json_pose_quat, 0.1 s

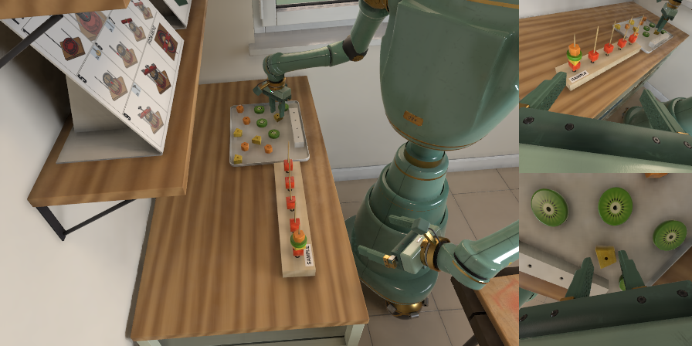R 198 -527 804, 0 0 -100, 9 -100 0, 38. L 486 162 972, 5 -89 -45, -100 -5 0, 110. Camera 986 400 1719, -41 -56 -72, -77 64 -6
{"right": {"position": [0.198, -0.527, 0.804], "rotation": [0.002, -0.999, -0.043, -0.001], "gripper": 0.038}, "left": {"position": [0.486, 0.162, 0.972], "rotation": [0.359, 0.618, -0.587, 0.380], "gripper": 0.110}}

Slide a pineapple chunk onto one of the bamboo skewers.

{"right": {"position": [0.197, -0.528, 0.792], "rotation": [0.001, -0.999, -0.043, -0.001]}}
